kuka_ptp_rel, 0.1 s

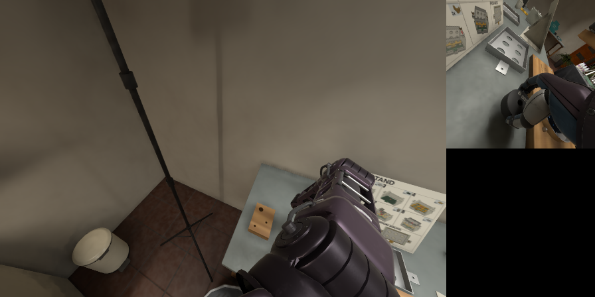R joints 21 75 -100 74 -94 48 -4, 62 -522 58, 0 0 -100, -99 -17 0, 48, tips 13 9 105, 20 69 106, 5 69 105, -9 35 48, -18 35 43. Torso joints 933. Base. Head -38 42. Camera 116 -57 811, 58 -46 -67, -62 -79 0

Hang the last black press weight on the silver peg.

PTP_REL {A1 0.77, A2 3.09, A3 0.56, A4 3.80, A5 -1.05, A6 1.34, A7 0.75}
GRIP(33.0)
